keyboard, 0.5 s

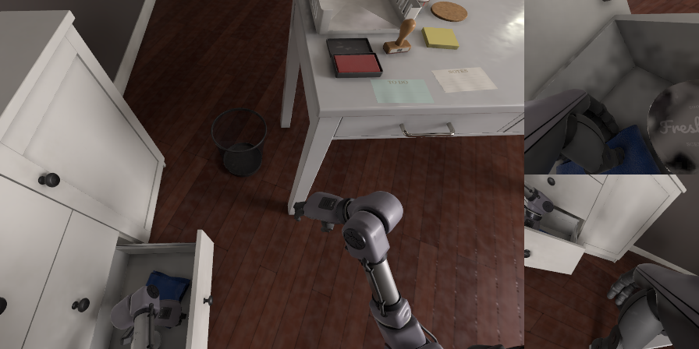R 142 658 195, 0 100 0, -87 0 50, 60, tips 15 9 125, 24 84 125, 5 84 125, -11 40 66, -27 37 60. L -337 1013 -56, -21 98 4, -96 -21 16, 21, tips 15 -30 124, 22 -67 125, 5 -66 125, -11 -40 65, -27 -38 59. Base. Head -20 62. Camera 1145, 0 88 47, 100 0 0

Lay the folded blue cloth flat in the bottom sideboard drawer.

R> x1 L> a5 r2 w1 l3 x9 thumb 0 -3 0 index 0 5 0 middle 0 4 0 ring 0 0 2
